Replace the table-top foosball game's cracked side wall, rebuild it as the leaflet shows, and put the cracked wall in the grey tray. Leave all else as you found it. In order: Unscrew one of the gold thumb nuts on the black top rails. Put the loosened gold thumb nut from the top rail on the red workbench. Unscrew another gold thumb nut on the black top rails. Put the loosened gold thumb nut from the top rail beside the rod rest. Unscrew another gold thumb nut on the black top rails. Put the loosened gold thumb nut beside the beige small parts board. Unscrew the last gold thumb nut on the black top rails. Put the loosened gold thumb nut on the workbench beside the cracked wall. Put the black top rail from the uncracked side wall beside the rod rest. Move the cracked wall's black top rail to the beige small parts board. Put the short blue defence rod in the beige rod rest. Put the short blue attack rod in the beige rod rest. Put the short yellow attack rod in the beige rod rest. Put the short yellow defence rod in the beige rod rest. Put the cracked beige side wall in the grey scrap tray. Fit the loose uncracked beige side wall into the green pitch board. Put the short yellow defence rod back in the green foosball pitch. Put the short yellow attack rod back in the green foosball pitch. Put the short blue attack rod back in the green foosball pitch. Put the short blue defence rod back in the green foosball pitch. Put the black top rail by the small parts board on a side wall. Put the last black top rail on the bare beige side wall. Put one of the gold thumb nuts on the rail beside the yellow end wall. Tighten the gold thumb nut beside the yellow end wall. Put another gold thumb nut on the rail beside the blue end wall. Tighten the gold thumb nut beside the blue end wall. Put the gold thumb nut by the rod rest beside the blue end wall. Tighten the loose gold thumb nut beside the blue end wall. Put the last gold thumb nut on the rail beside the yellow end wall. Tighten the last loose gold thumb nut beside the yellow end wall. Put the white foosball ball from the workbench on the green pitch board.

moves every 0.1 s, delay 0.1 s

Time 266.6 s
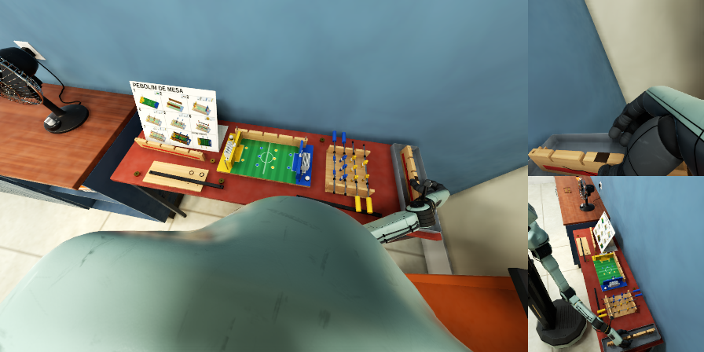C562 R678678332513557581598502483040t520526649i528586650m505586650r484587646e555651262 E520562

R500481500
R500491500
R500497500
hold
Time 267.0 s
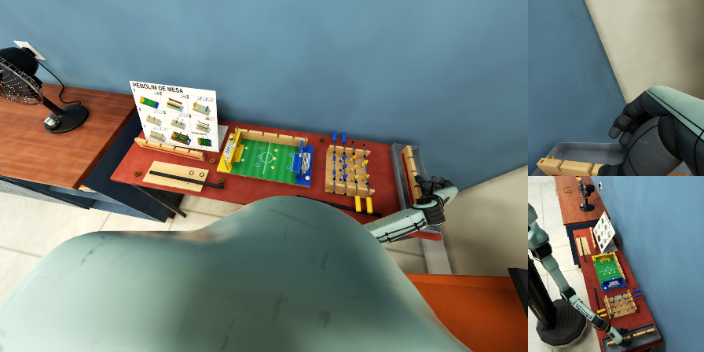C562 R678673332513557581598502483040t520526649i528586650m505586650r484587646e556651262 E520562

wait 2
Rt500496501i500506501m500503500r500499499
Rt500484502i501519502m501513502r500484492
Rt500471501i502527501m502526502r502465471
Rt500467498i503532498m503533500r503463447
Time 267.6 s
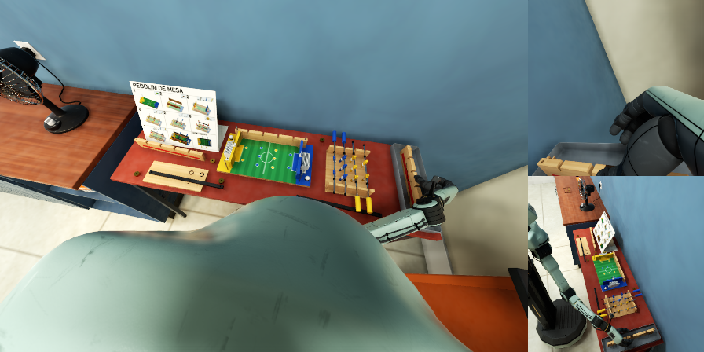C562 R678673332513557581599502483060t519517651i528598652m505594651r484577641e556651262 E520562

Rt500476497m502527498r503480450
Ri501511497r501495469
Rr500501486
hold
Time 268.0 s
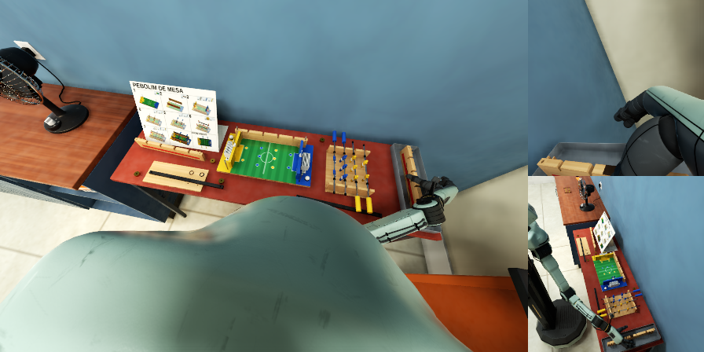C562 R678673332513557581599502483115t519488648i530621651m508625650r487548584e556651262 E520562

R499499500t500501501i500501500m500499500r500501496
R497490500t500505501i500498499m500495500
R492480501t500508501i500495499m500492500
R479477503499499499500t500511501i500491499m500490500
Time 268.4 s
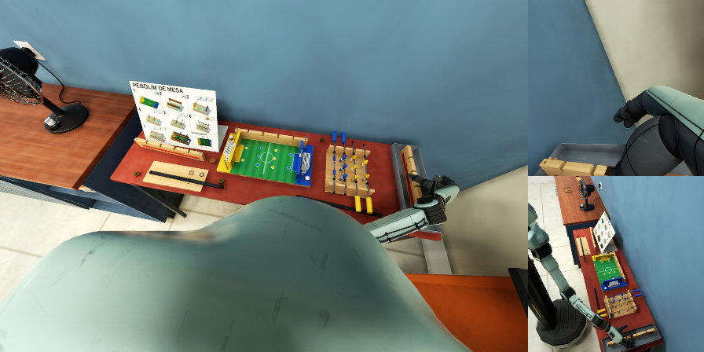C562 R676669332513557581598502483109t519491648i530617650m508621650r487549580e554652262 E520562

R465481506498498499500t500510501i500491500m500489500
R457488508497494498500t500507500i500490500m500489500
R454495509495491497500t500504499i500490500m500489500
R451500510494491497500t500502498i500489500m500489500
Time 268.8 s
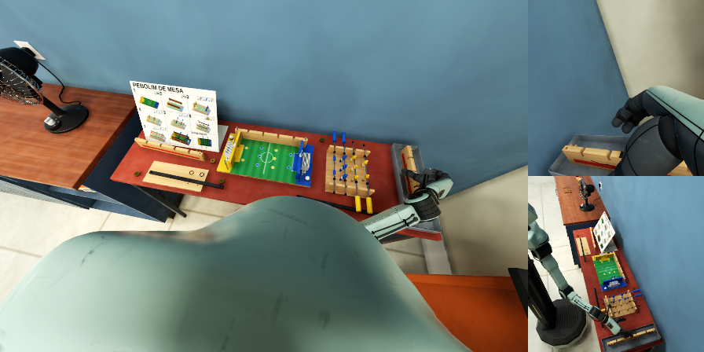C562 R659663335510561579599498490085t519502649i530605650m508607650r487549580e543658260 E520562

R448502512495491497500t500505499i500489500m500489500
R446501513495491497500t500508500i500489500m501489500
R446499513495492497500t500510500i500489500m501489500
R447499512496492497500t500511500i500489500m500489500
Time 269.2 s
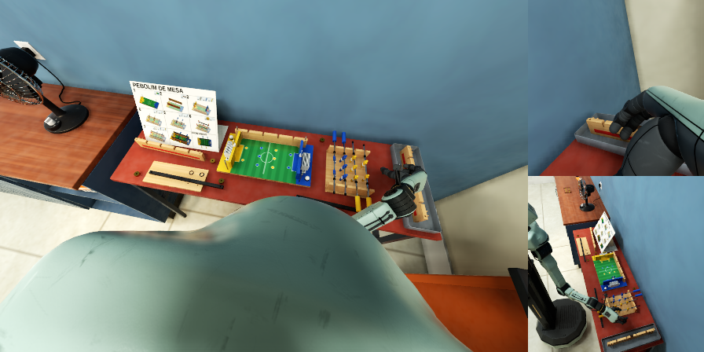C562 R636663340504567574600492501063t519510649i530591650m508593650r487549580e529663257 E520562

R447499511496492498500t500511500i500495500m500495500
R447500511495492498500t500511500i500496500m500495500
R447500511495491498500t500511500m500496500
R446501511495491498500t500501500i500497500m500498500r500500499
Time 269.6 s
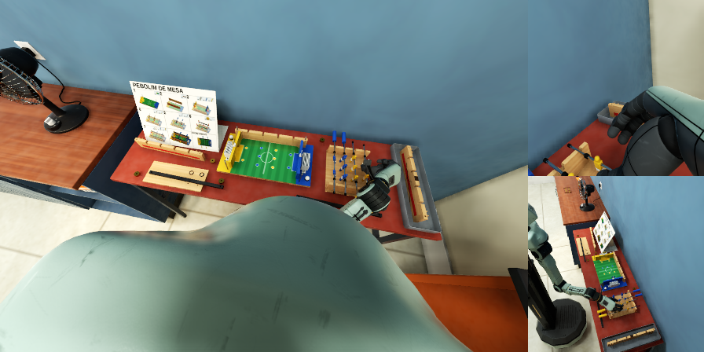C562 R612662345499572569598488513042t519523649i530584650m508585650r487549580e517665253 E520562

R445502511495492498500t500506499i500495499m500494499r500500497
R445501511496492497500t500501500i501500500m500499500r500500499
R446499510496492497500i500501500m500499500
R447498511495492498500t500502500i500503500m500502500r500500502
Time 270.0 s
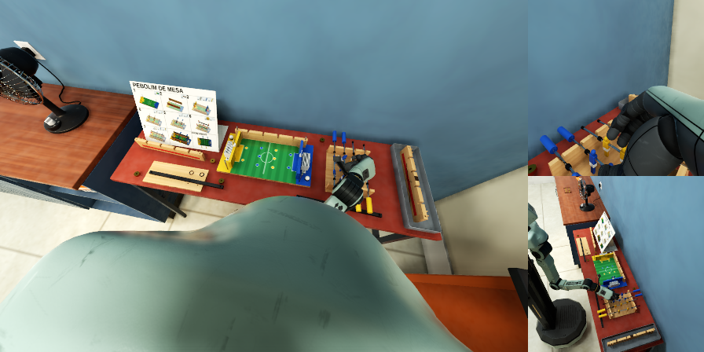C562 R589662349496577564596485525037t519526649i531582650m508582650r487549579e507666246 E520562

R448499513495492498500r500500501
R447500513495492498500
R446500511495492498500
R446500510495492498500
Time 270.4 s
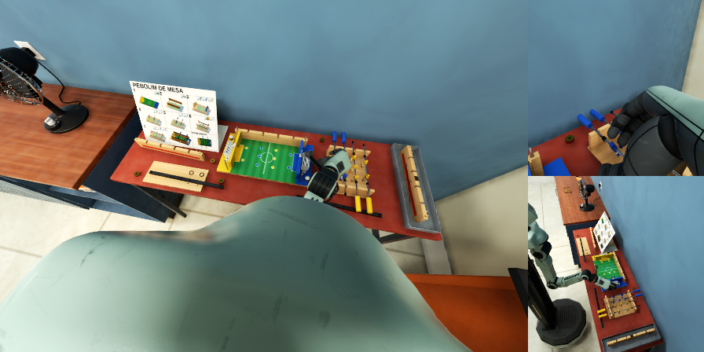C562 R565662354493582557592483536036t520528648i530584650m508584650r487549580e503666241 E520562

R445500510495491498500
R445500511496491498500
R445499511495492498500
R445499511495492498500
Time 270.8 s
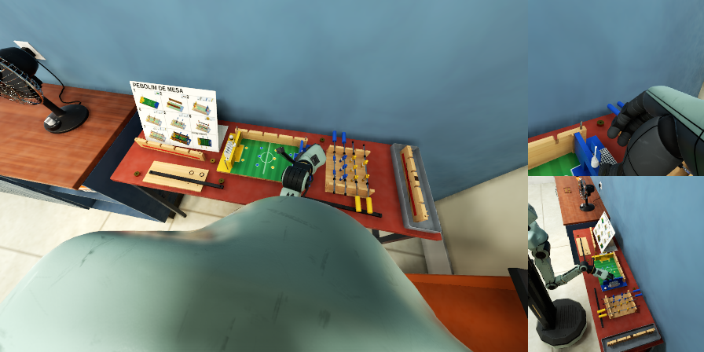C562 R541661359491586550587482547036t520528648i530584650m508584650r487549580e504666240 E520562

R449499510496492498500
R469500506497495499500
R489500502
hold
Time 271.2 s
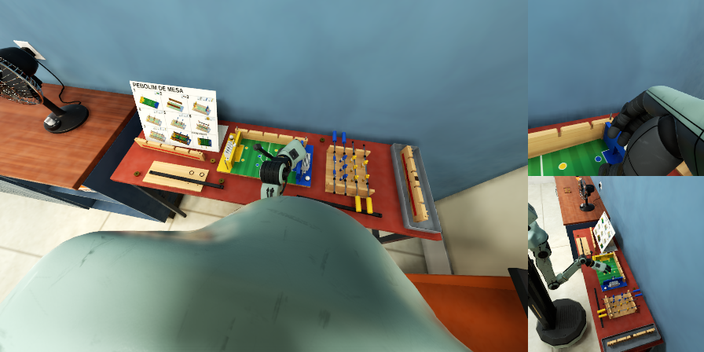C562 R527661361490589545583482553036t520528648i530584650m508584650r487549580e505666242 E520562

hold
R477500505498496499500
R453500510496493498500
R444501511495493497500
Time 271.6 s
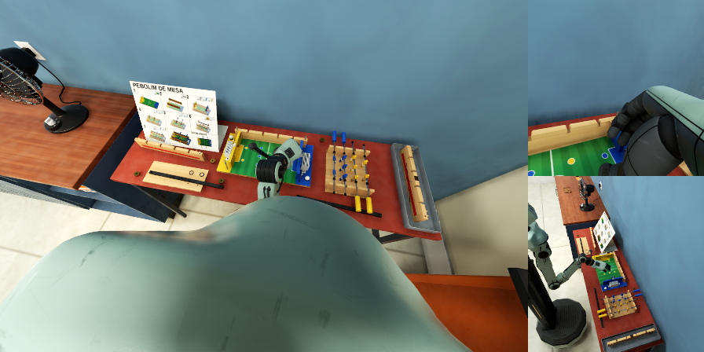C562 R517661363489590542580483558036t520528648i530584650m508584650r487549580e505666245 E520562

R445501511495493497500
R445500511495492498500
R446499510494492498500
R446499511494493498500
